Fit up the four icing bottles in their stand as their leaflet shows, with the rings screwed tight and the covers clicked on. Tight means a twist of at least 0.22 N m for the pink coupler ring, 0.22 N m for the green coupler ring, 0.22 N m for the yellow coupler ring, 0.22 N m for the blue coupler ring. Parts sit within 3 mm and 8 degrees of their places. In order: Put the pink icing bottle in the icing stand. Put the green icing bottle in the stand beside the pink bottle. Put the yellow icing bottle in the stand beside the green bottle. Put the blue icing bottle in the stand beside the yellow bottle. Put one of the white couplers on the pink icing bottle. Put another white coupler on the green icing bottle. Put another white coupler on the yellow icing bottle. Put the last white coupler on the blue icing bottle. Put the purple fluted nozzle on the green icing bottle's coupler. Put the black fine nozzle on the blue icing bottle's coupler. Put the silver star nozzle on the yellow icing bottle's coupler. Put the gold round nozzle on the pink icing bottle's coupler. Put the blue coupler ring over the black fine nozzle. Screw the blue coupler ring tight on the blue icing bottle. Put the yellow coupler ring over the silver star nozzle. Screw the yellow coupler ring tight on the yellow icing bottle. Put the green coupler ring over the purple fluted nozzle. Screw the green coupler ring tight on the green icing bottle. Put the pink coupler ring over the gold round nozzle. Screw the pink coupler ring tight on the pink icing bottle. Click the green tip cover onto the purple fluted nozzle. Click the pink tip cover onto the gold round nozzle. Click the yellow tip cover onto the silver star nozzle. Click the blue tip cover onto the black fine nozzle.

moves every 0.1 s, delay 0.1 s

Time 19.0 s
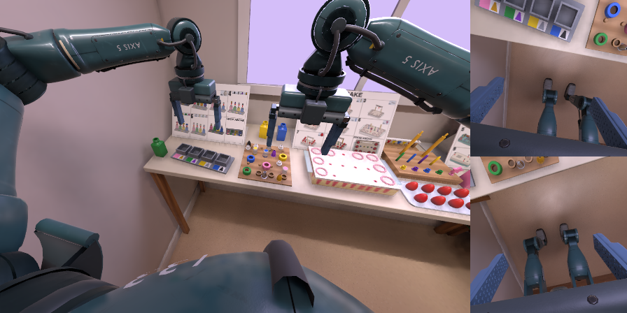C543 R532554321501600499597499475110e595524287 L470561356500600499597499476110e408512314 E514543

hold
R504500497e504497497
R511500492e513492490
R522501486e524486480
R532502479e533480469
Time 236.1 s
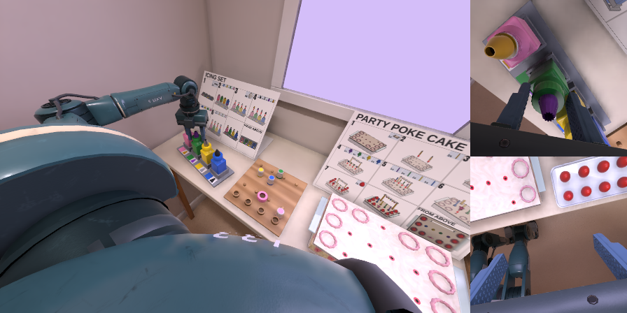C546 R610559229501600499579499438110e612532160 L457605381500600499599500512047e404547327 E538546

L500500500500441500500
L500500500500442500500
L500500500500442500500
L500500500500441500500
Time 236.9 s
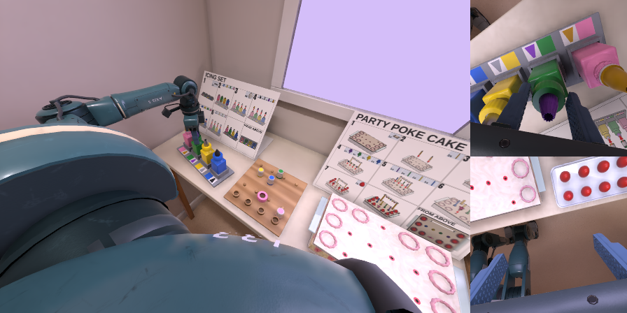C546 R610559229501600499579499438110e612532160 L457605381501600500467500594047e404547327 E538546

L500500500500441500500
L500500500500441500500
L500500500500442501500
L500500500500442501500
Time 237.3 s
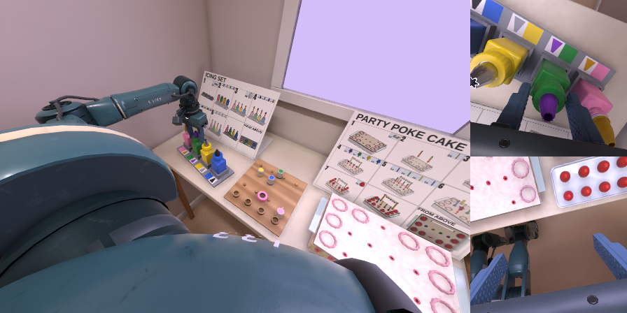C546 R610559229501600499579499438110e612532160 L457605381500600501405500533047e404548327 E538546

L500500501500441500500
L500500500500442500500
L500500500500441500500
L500500500500442500500
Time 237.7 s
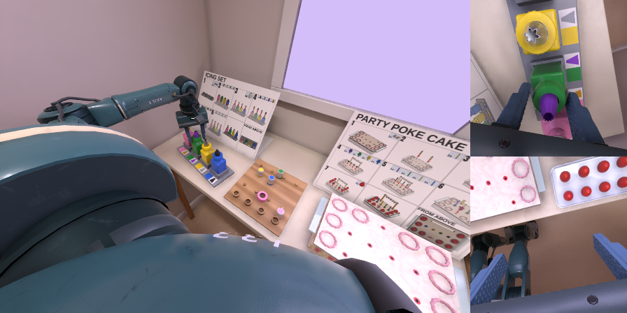C546 R610559229501600499579499438110e612532160 L457605381499600500416500446047e404548327 E538546

L500500500500445500500
L500500500500456500500
L501500500500469500486
L501500499500485500500
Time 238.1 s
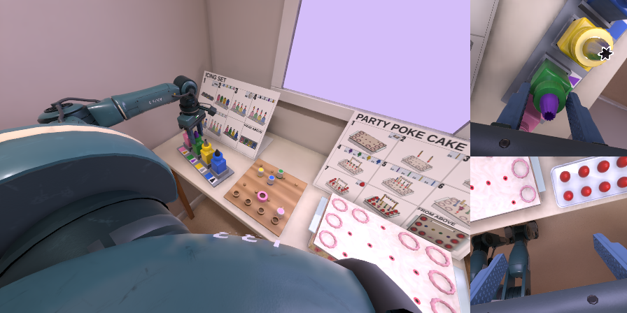C546 R610559229501600499579499438110e612532160 L457605381499600500468500405044e404549327 E538546

L500500500500496500500
hold
L500500500500505500500
L500500500500523500500
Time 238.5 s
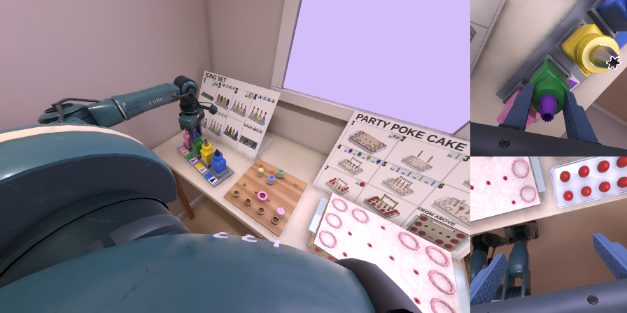C546 R610559229501600499579499438110e612532160 L457605381499600500468500405037e404549327 E538546

L500500500500542500500
L500500500500553500500
L500500500500557500500
L500500500500559500500
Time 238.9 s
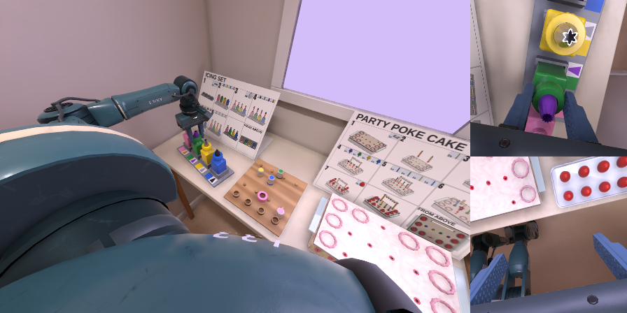C546 R610559229501600499579499438110e612532160 L457605381499600500412499452037e404548327 E538546

L500500500500559500500
L500500501500558500500
L500500501500558500500
L501500500501559499500
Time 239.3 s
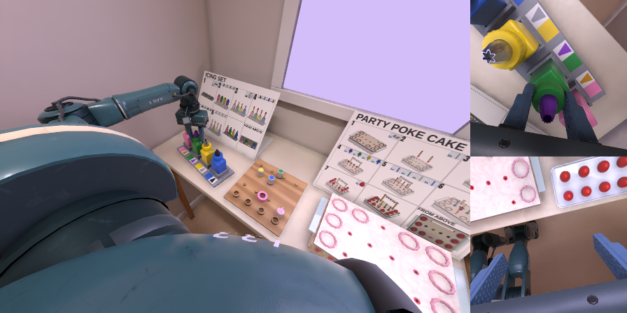C546 R610559229501600499579499438110e612532160 L457605381499600500408499539037e405548327 E538546

L501500500501558499500
L501500500500559500500
L500500500500559500500
L500501500500558500500
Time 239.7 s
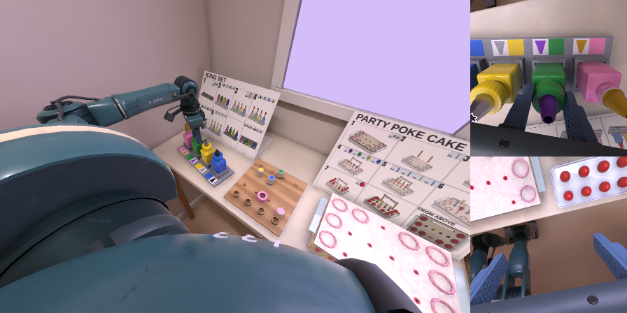C546 R610559229501600499579499438110e612532160 L457605381500600501473499596037e404547327 E538546

L500501500500558500500
L500501501500559500500
L500501501500557500500
L500501501500550500500
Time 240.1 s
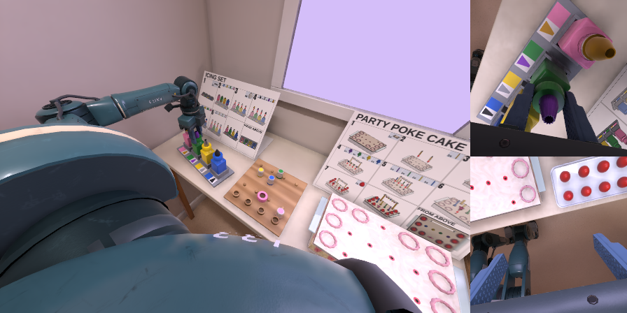C546 R610559229501600499579499438110e612532160 L457605381501600500557500582037e404547328 E538546

L500501500500539500500
L501501500500521500500
hold
hold
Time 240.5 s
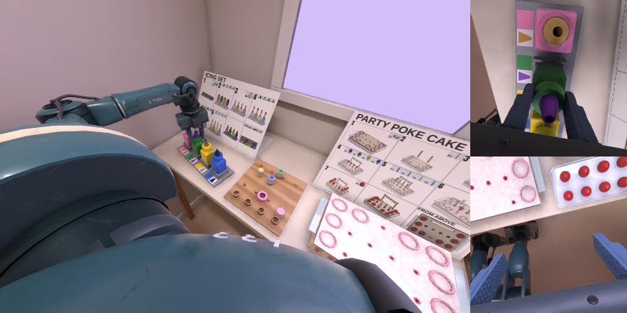C546 R610559229501600499579499438110e612532160 L457605381500600499582500557037e404547328 E538546

L500501500500501500490
L500501500500504500500
L500501500500506500500
L500500500500507500500
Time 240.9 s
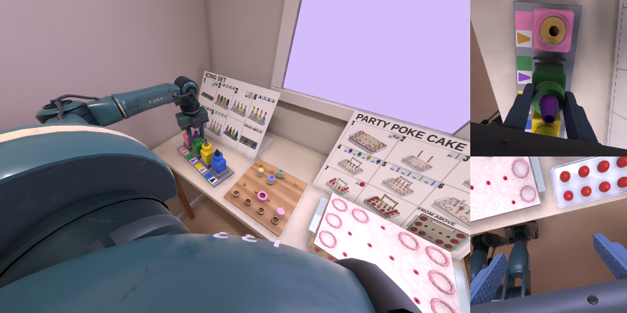C546 R610559229501600499579499438110e612532160 L457605381500600499585500552037e404547328 E538546

L500500500500508500500
L500500500500508500500
L500500500500508500500
L500500500500508500500
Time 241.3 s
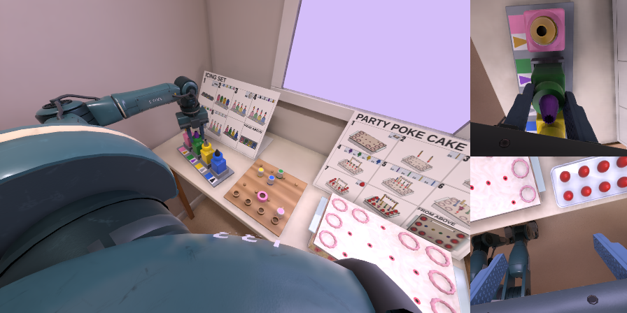C546 R610559229501600499579499438110e612532160 L457605381500600499591500541037e404547328 E538546

L500500500500508499500
L500500500500508499500
L500500500500508500500
L500500500500508500500
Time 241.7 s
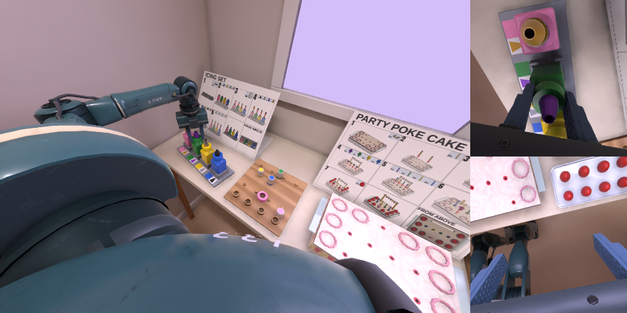C546 R610559229501600499579499438110e612532160 L457605381501600499595500530037e404547327 E538546

L501500500500508500500
L501500500500508500500
L501500500500508500500
L501500500500508500500
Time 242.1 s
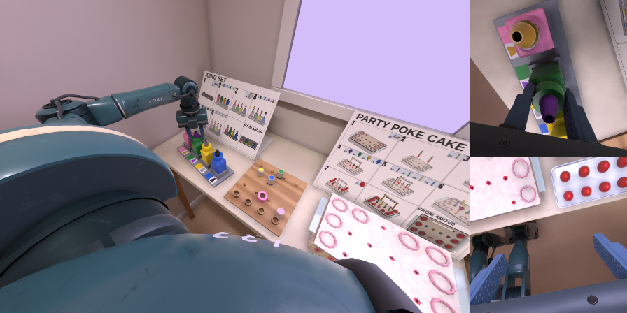C546 R610559229501600499579499438110e612532160 L457605381500600499598500519037e404547328 E538546

L501500500501508499500
L500500500501506499500
L500500500500504500500
L501500500500503500500
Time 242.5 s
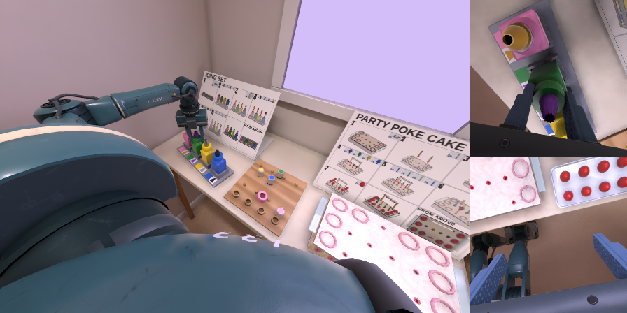C546 R610559229501600499579499438110e612532160 L457605381500600499599500510037e404547327 E538546

L501500500500503500500
L501500500500504500500
L501500500500504500500
L501500500500504500500
